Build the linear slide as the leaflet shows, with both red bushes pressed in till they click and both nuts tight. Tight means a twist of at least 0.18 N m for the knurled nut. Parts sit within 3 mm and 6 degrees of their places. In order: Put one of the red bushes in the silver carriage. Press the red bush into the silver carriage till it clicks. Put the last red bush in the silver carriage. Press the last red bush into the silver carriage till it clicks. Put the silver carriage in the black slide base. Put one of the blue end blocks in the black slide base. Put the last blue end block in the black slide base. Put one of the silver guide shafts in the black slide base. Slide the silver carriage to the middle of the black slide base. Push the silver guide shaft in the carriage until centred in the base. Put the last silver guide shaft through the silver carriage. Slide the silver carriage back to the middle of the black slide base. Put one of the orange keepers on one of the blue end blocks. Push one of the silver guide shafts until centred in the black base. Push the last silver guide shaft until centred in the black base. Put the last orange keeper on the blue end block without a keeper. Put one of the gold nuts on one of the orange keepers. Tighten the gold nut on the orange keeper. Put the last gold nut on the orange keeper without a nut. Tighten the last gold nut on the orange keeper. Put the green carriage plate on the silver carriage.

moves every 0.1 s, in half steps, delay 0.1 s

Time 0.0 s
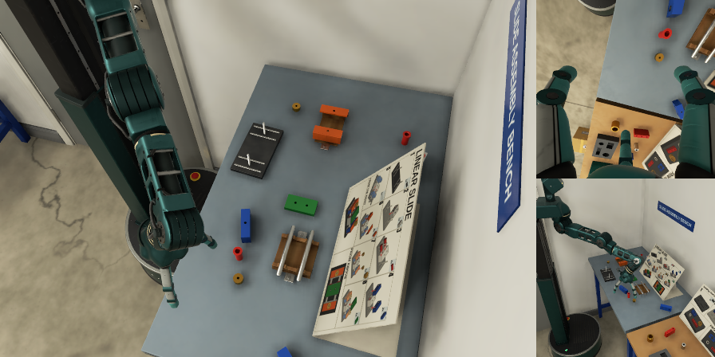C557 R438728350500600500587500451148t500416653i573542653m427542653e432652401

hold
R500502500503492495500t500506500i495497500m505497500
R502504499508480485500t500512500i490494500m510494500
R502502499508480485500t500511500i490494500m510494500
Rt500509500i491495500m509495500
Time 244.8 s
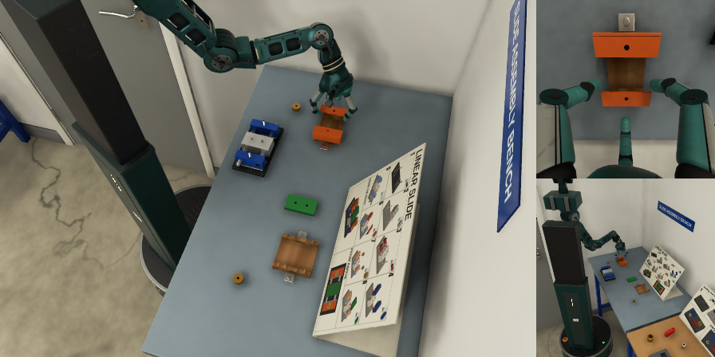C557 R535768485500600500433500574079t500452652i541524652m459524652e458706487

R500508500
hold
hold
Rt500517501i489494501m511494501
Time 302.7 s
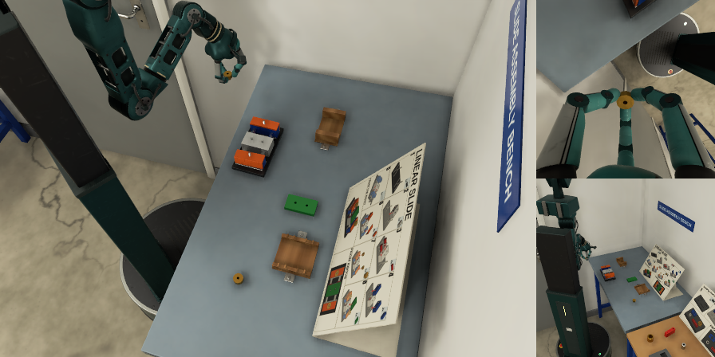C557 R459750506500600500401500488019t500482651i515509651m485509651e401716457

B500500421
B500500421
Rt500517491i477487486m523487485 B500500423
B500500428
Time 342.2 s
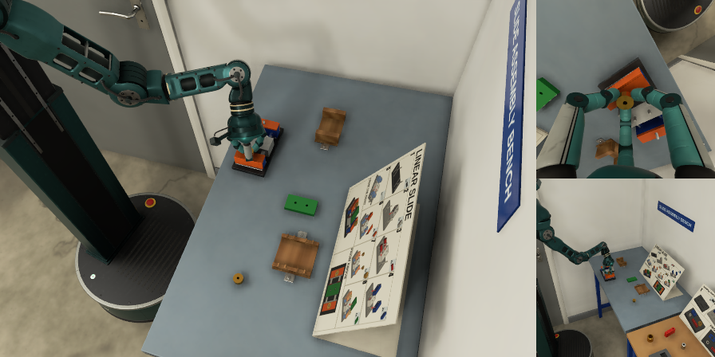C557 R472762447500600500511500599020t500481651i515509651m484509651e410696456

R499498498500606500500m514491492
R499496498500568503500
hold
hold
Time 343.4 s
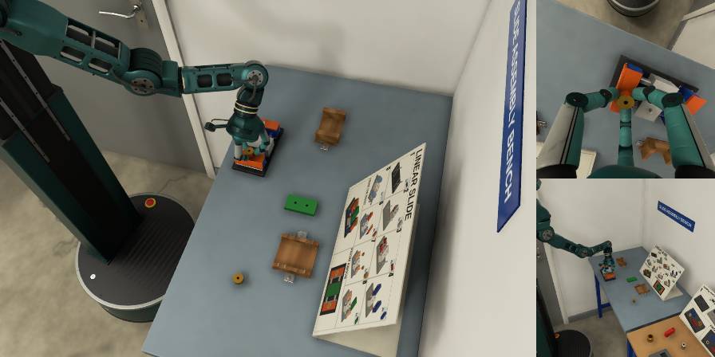C557 R472762447499600501528500596025t500479652i518510652m482510652e410696456

R497500500500384500500
R500500500500384500500m498501500
R500500500499384498500
R499500498500386497500t500499500i502501500m498501500
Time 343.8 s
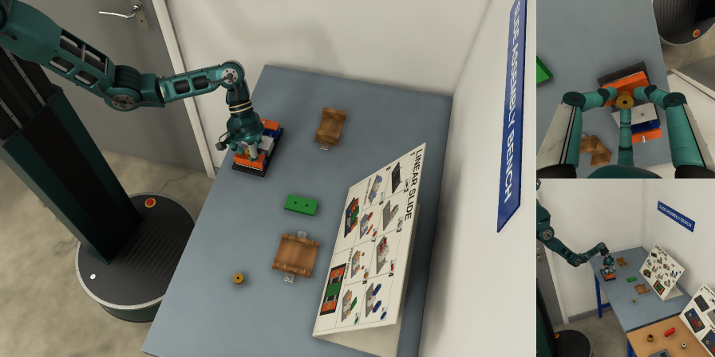C557 R472762447499600500448500585029t500476652i519511651m480511652e396706453

R499500498502386499500i502501501
R499500498502392499500m499501501
R502500499500430497500
Rt500499500
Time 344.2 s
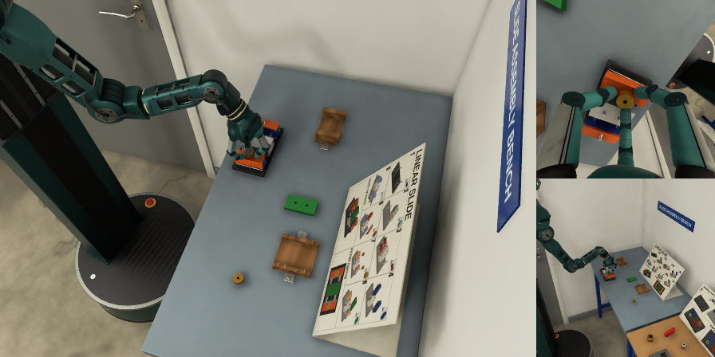C557 R472762446500600500403500524033t500475652i521512652m479512652e389710449

R500502500500496500500
R498502501
Rt500502500i498499500m503498500
R500500500500502500500t500504500i496498500m505497500
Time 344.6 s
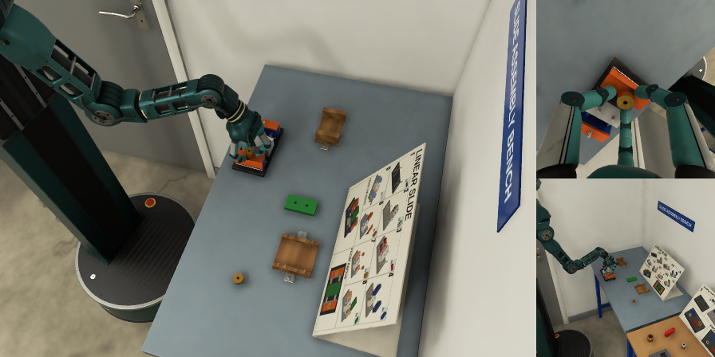C557 R472762446500600499402501519034t500475652i522512652m478512653e388710449

R500500500500504500500t500504500i496498500
R500500500500508500500t500504500i496498500m505497499
R500500500501520502500t500504500i496498500
R500500500501554502500t500501500i498499499
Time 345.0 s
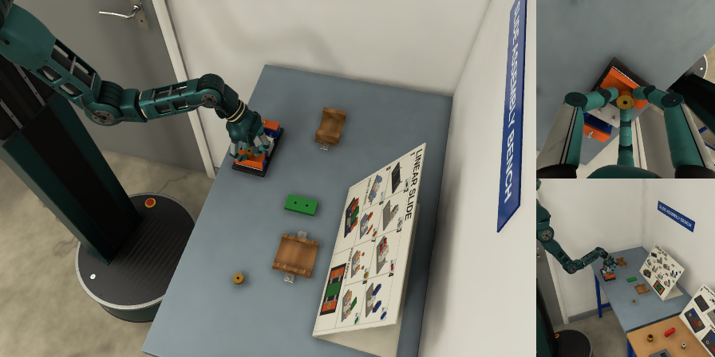C557 R472762446500600499403500524024t500479652i517510652m483510653e389709450

R500500500500590500500t500504498i494497497m507496497
R500500500500608500500t500507496i491495494m511494494
R500500500500612500500t500509495i489494494m513492493
R500500500498614501500t500510496i488493494m514492493
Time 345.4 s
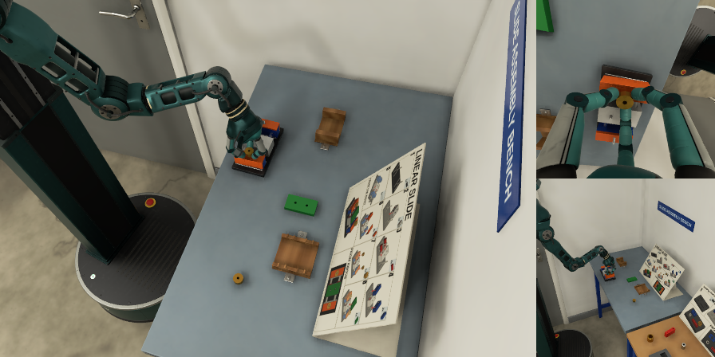C557 R472762447500600501435499576021t500480652i516509651m484509652e396706453

R500498500498614501500t500511496i487493494m515491492
R500498500498612501500t500511495i487492493m516491491
R500498500500612500500
R500498500500614500500
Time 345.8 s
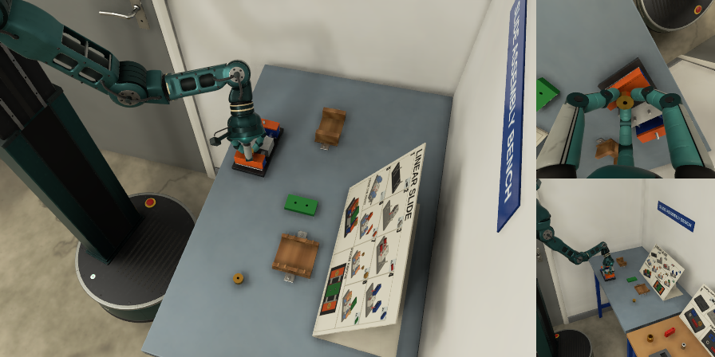C557 R472762447500600500511500599020t500481652i515509651m484509652e410696456

R499498498500606500500
R499496498500568503500
R499496498500526503500
hold
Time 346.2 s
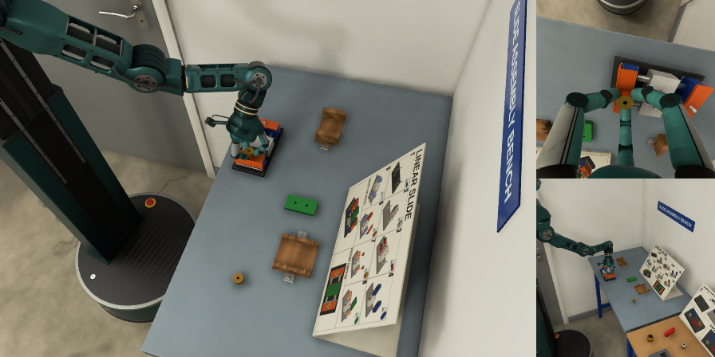C557 R472762447499600500565501576020t500481651i516509651m484509652e421686455

hold
R499498498502498499500t500506497i492495496m510494495
R499498498500488500500t500502499i497498499m504498498
R499498498500450500500t500499500i501500500m499500500
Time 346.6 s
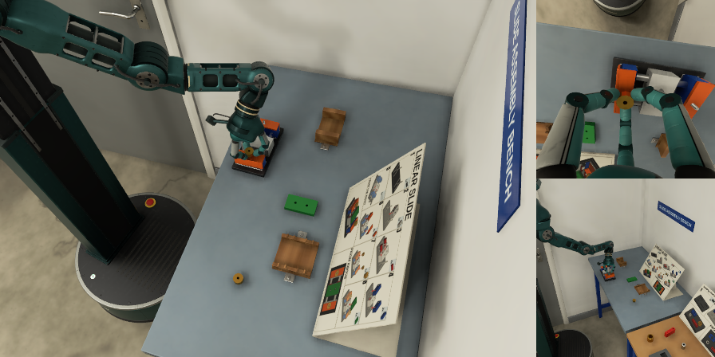C557 R472762447500600500565500576021t500481651i516509652m484509652e420686455

R498500501500408500500t500499500
R497500500502388499500t500498500i501501499m498501500
R497500500499384498500t500498500i502501500m498501500
R499500498499384498500t500497500m498501500
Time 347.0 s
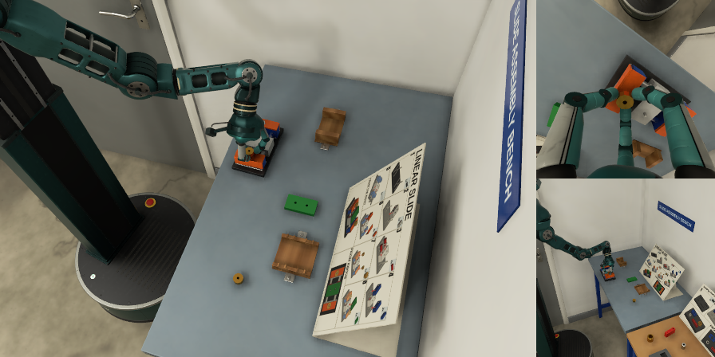C557 R472762447499600501507499600025t500478652i517510652m482510652e406699456

R498500501499384498500t500499500i502501500
R500500500502384499500
R499502498500384500500i502501500m498501500
R499500498502384499500t500499501m498501500
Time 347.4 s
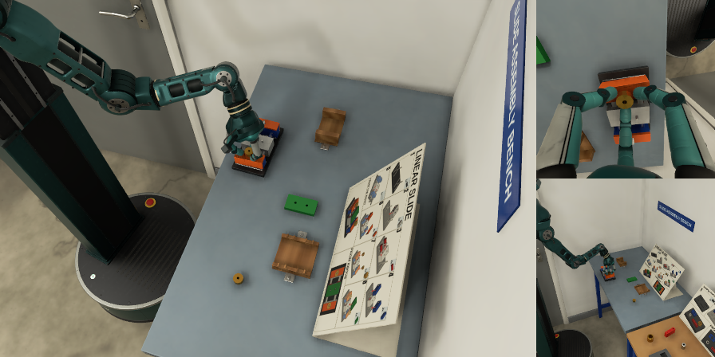C557 R472762447499600500431499573029t500477652i519511652m481511653e393707452

R500500500500392497500t500498501i502501501m498501500
R502500499500432497500
hold
R503500500502496499500
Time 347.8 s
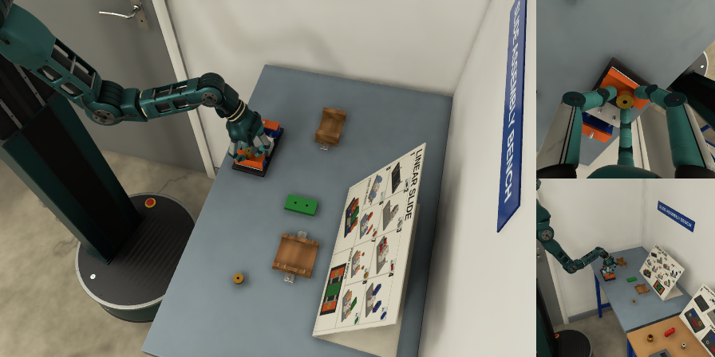C557 R472762446500600499402500520033t500475652i521512652m479512653e389710449

R501500502
hold
hold
hold
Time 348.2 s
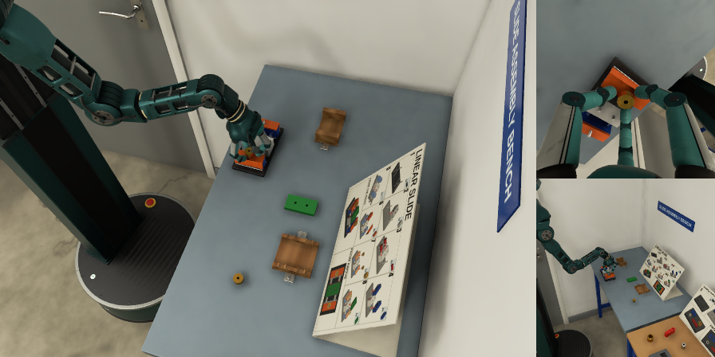C557 R472762447501600500402501519033t500475652i521512652m479512653e388710449

R499500498500502500500t500505500i496497500m505497500
R499500498500504500500
R500500500500508500500t500505500i495497500
R498500501500518500500t500501499i498499499m502499499
R498500501500554503500t500505498i495497497m506497497
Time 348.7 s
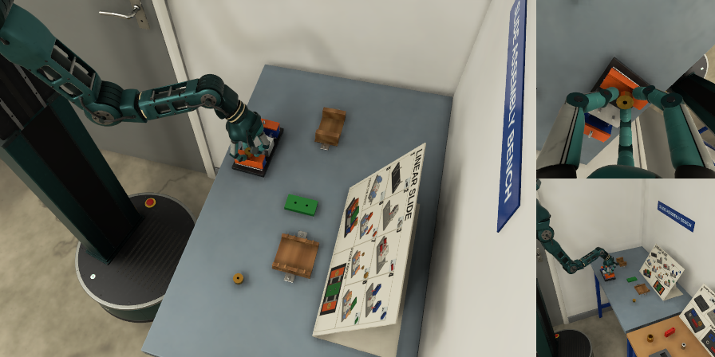C557 R472762446501600500403501524024t500479653i517510653m482510653e388710450

R500500500500590503500t500508496i492495495m509495495
R501500502500608500500i492495496
R500500500499614498500t500509496i491495496m509494495
R500500500500614500500t500510496i490494495m511494495
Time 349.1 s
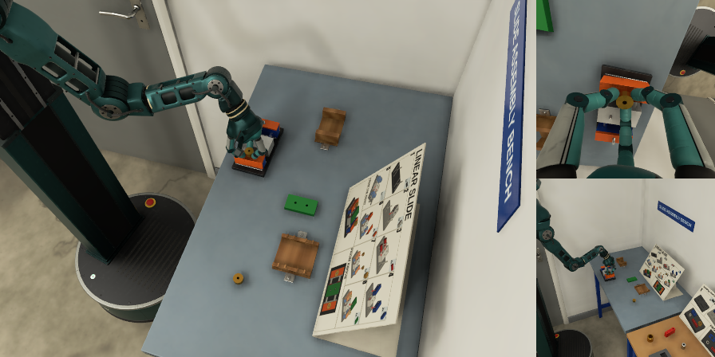C557 R472762447500600500435500576021t500480652i515509651m484509651e396706454

R500500500500612500500t500511495i488493494m512493494
R500498500498614501500t500512495i487492493m514492493
R500498500498614501500
R502500499501612502500
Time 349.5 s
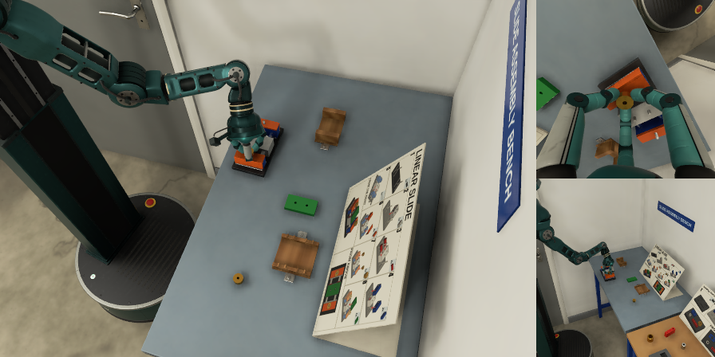C557 R472762447500600500501500600020t500481652i515509651m484509651e406699456

R499498498501606502500
R497498497500570500500
hold
hold
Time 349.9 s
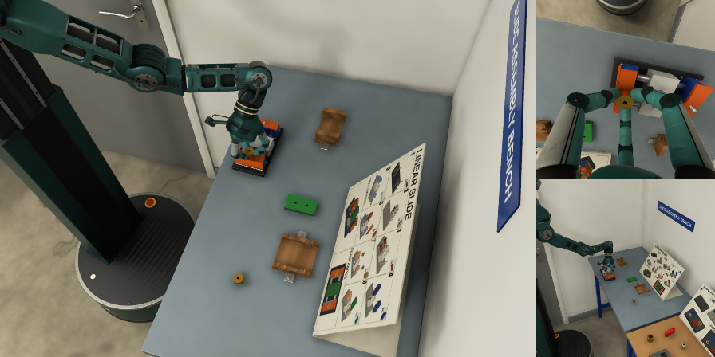C557 R472762447500600500566500575020t500481652i515509651m484509652e420687455

hold
R499500498501496502500t500506498i493496497m507496497
R499500498501486502500t500499500i500500501m501500500
R499500498500448500500i501500500m499500500
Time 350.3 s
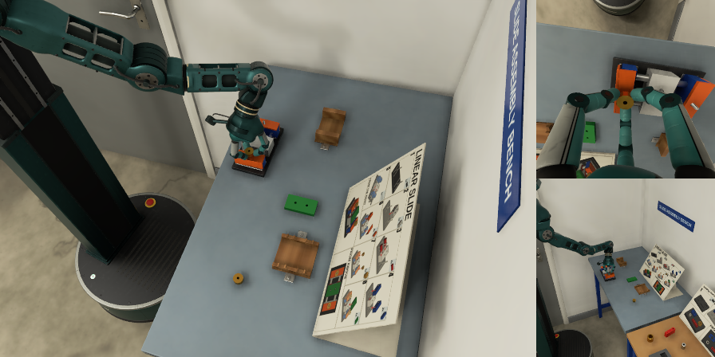C557 R472762447499600500565500576021t500481652i515509651m484509652e420686455

R499502498502410499500t500498500i501501500m499501500
R497500500500388500500t500498500i501501499m498501500
R497500500499382498500t500497499i502501499m498501499
R500500500499382498500m498501499
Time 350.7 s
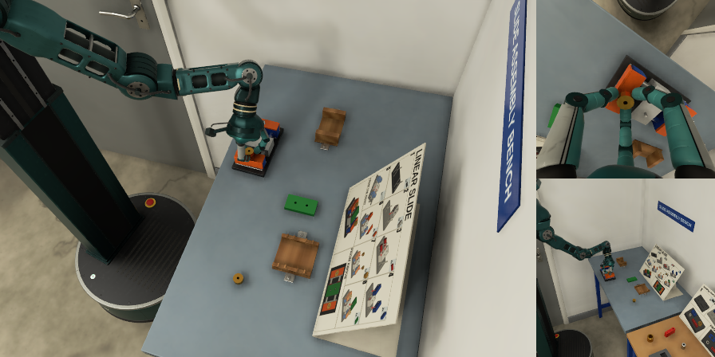C557 R472762447499600500508500600026t500478652i517510652m481511652e407699456

R500502500500384497500t500499500
R500500500500384497500i501501500
R499500498500384497500t500499501i502501501m498501501
R500498497500384497500i502501501
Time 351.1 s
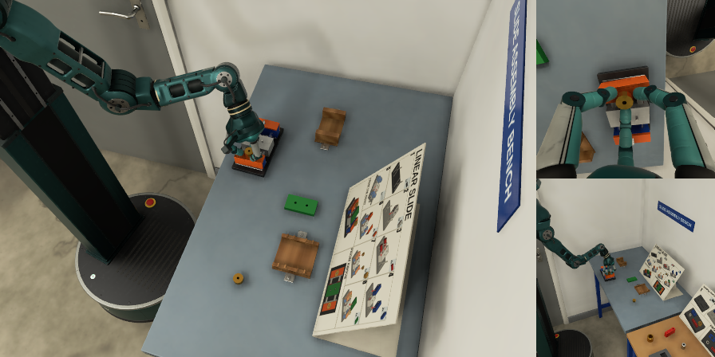C557 R472762447499600500431499573029t500477652i519511651m480512651e393707452

R502500499500392497500t500498500i502501501
R502500499500430497500
R502500499t500499500
Ri501501500
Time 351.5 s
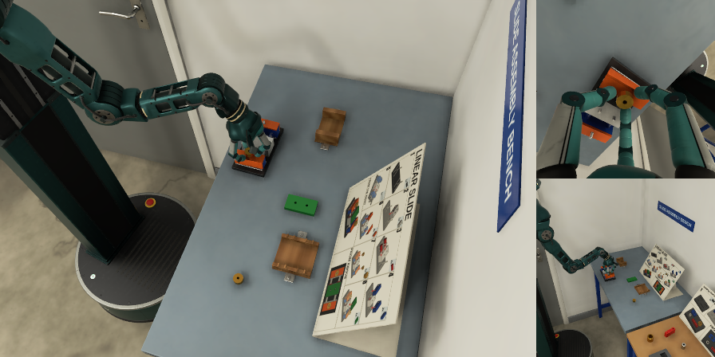C557 R472762446500600499402500520033t500475652i521512652m479512652e388710449

hold
hold
hold
Rt500504500i497498500m504498500
R500500500500504500500
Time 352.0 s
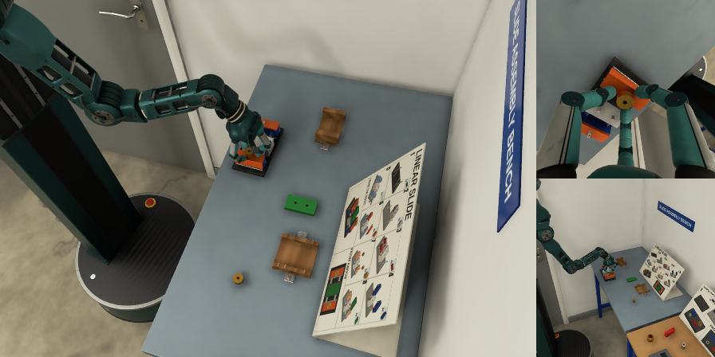C557 R472762446500600500402500520034t500475652i522513652m479512652e388710449

R500500500500508500500t500504500m504498500
R500500500500518500500t500504500i496498500m504498500
R498500501500554500500t500504500m503498500
R498500501501590502500t500499500i496498500m500500499
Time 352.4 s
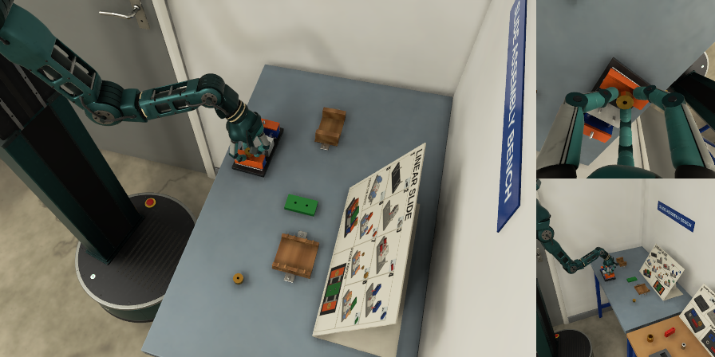C557 R472762446500600500405500530025t500479653i518510652m482510653e389709450

R500500500500608500500t500504498i496498498m505497497
R502500499498612501500t500509496i491495495m511494495
R503500500498614501500t500514494i487492492m516491492
R503498500500614500500
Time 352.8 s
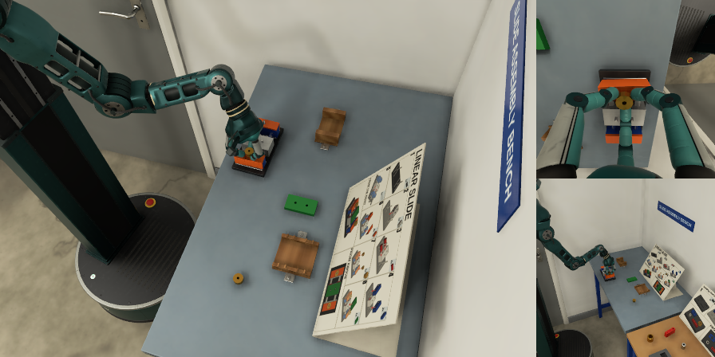C557 R472762447500600500452500588021t500480652i515509651m483510652e399704454

R502498499500614500500
R502498499500614500500m515491492
R502498499498614501500
R500498497500604503500
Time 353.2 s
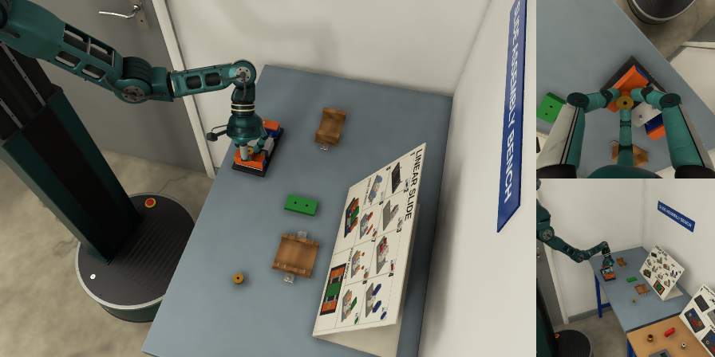C557 R472762447500600500531500595020t500481652i515509651m484509652e414692456

R499498498501568502500
hold
hold
hold
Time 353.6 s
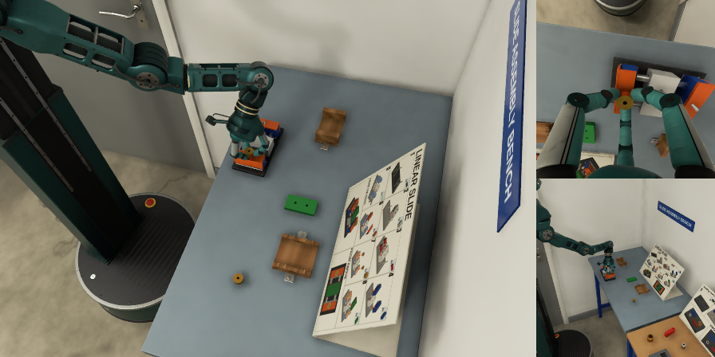C557 R472762447499600499566501576020t500481652i515509651m484509652e420686455

Rt500506498i494496497m508495497
R499500498502488499500t500499500i499500500m501500500
R499500498502448499500i501500500m499500500
R500500500503408500500t500498500i501501500m499501500
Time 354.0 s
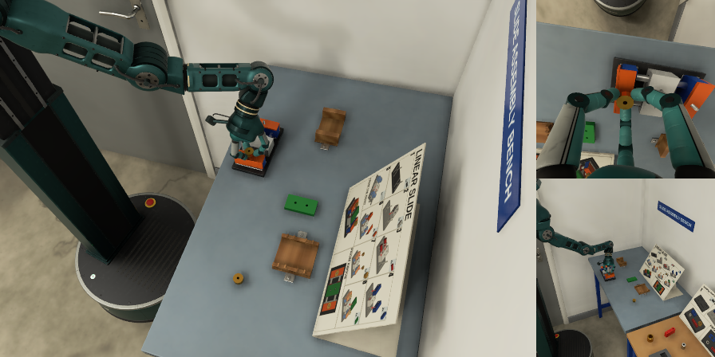C557 R472762447500600499564501577022t500481652i516509652m483510652e420687455

R497500500501388502500t500498499i501501499m498501499
R498500501500384500500t500497499i502501499m498501499
R498502501499384498500t500497500m498501500
R500502500500384497500m498501500
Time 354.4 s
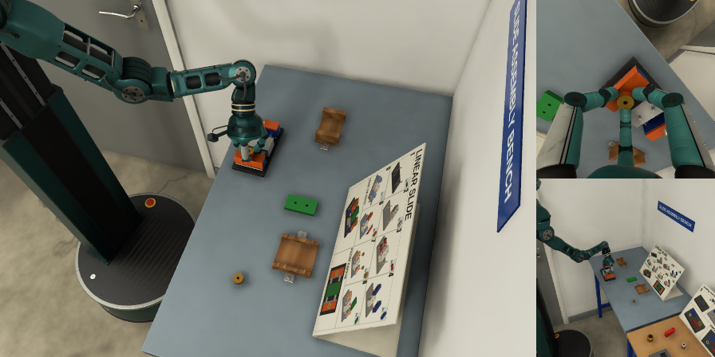C557 R472762447499600500487500599027t500477651i518510651m481511652e403702455

R500502500502384499500i502501501
R499500498502384499500i502501501m498501500
R499500498502386499500t500499500i502501501
R500500500500392497500i502501501
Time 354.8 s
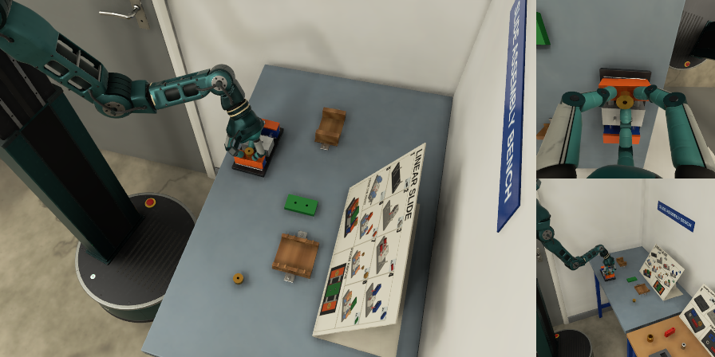C557 R472762447499600500418499557031t500476652i520512652m479512652e391708451

R503500500500430497500
hold
R500500500502496499500
hold
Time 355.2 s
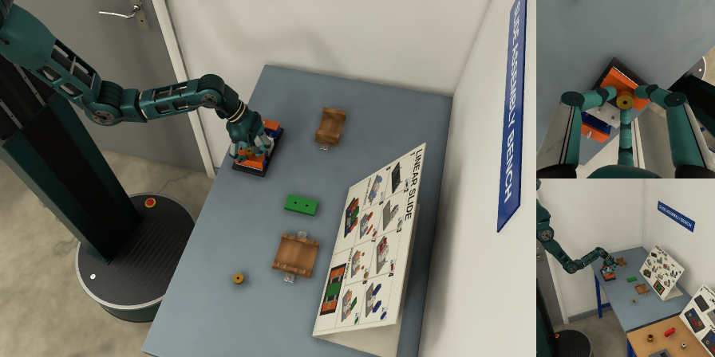C557 R472762446500600499402500519033t500475652i521512652m478512652e388710449

R500500500
Rt500502500i498499500m502499500
R500500500500502500500t500504500i496498500m503498500
R500500500500504500500i496497500
R500500500500508500500t500504501i496497500m504498501
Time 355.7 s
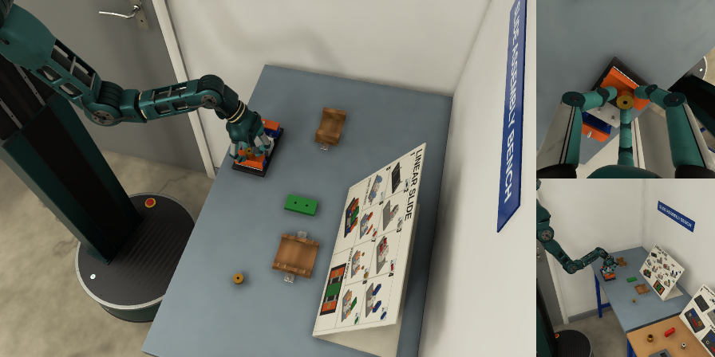C557 R472762446501600500402501520028t500478652i519511653m480511652e388710449

R500500500500520500500t500504501i496498500
R498500501501554502500t500500501i499499500m501500500
R498500501501590502500t500503498i494497497m505497497
R500500500498608501500t500507496i490494495m509495495
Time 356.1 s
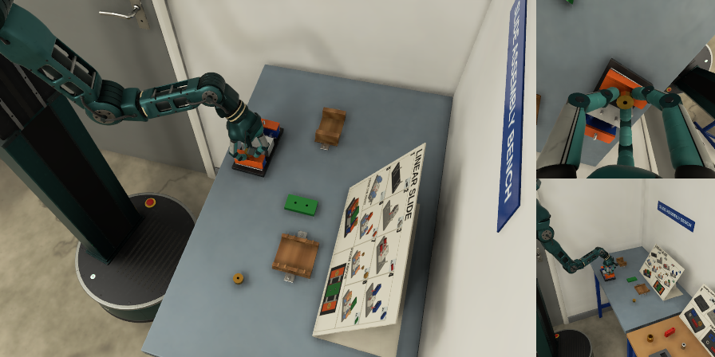C557 R472762447500600500411500545024t500479653i517510653m482510653e391708451

R501500502498612501500t500510495i489494494m510494494
R503498500500614500500t500512494i487493493m513492493
R502498499500614500500t500512494i487492492m514492492
R502498499498614501500
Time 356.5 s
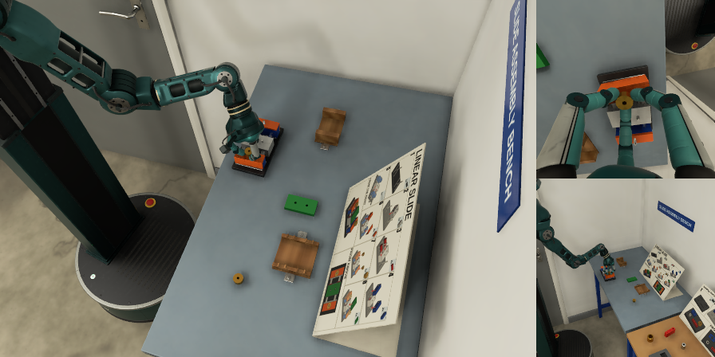C557 R472762447500600501471499596020t500481652i515508652m484509651e403702455

R502498499498614501500
R502498499500614500500
R500496497500606500500
R499496498501568502500
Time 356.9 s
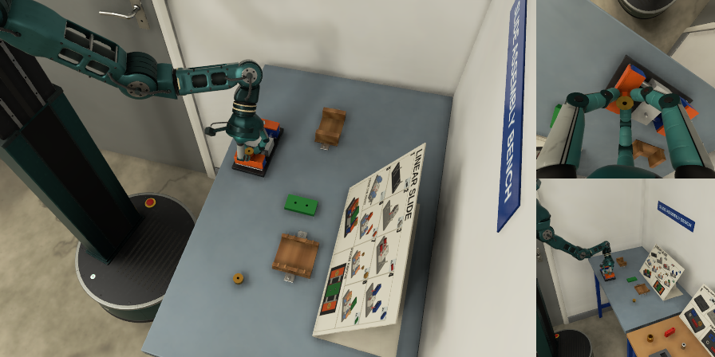C557 R472763447500600500549500587020t500481652i515508651m484509651e418689455

R499496498501526502500
hold
hold
R499498498502498499500t500508496i490494495m510494495
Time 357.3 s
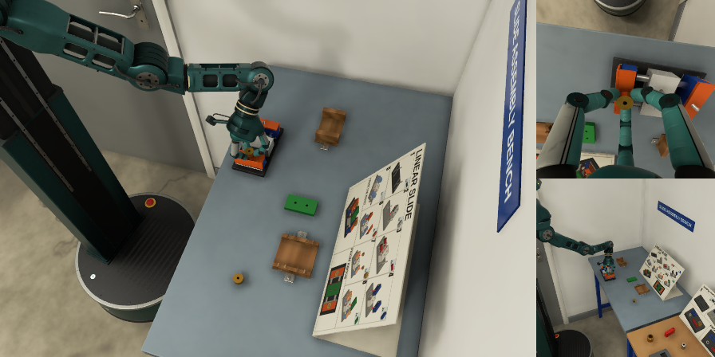C557 R472762447500600499566501576020t500481652i515509651m484509651e420686455

R499498498503488500500t500503499i496498499m504498499
R499498498503450500500t500499500i501500500m499500500
R499500498502408499500t500499500i501501500
R499500498500388500500t500498499i501501499m498501499
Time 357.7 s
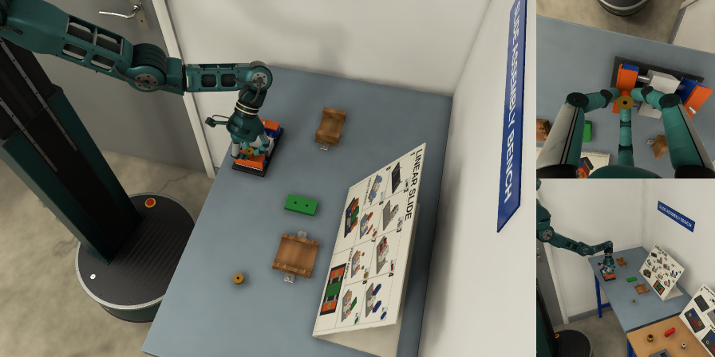C557 R472762447499600500547500588023t500480652i517510652m483510652e414693456

R497500500500384500500t500498499i501501499
R498500501500384500500t500497500i502501499m498501499
R498502501500384497500t500498500
R500502500500384497500m499501500
